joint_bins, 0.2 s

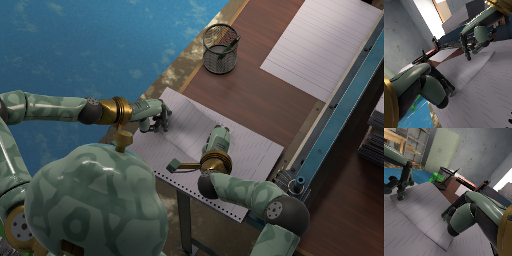R joints 105 0 48 98 29 48 -38, 449 68 45, 19 35 -92, 97 7 22, 0, tips 18 37 67, 14 40 105, 5 36 62. L joints 107 63 40 108 15 2 -82, 429 174 35, 9 -40 -91, -91 33 -24, 0, tips 18 -37 67, 15 -38 104, 5 -37 63. Torso joints 658. Camera -35 -206 1309, 35 23 -91, 54 -84 -1

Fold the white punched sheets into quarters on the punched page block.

128 128 128 128 128 128 128 0 128 128 128 128 127 127 128 128 128 128 128 128 128 128 128 128 0 128 128 128 128 128 128 128 128 128 128
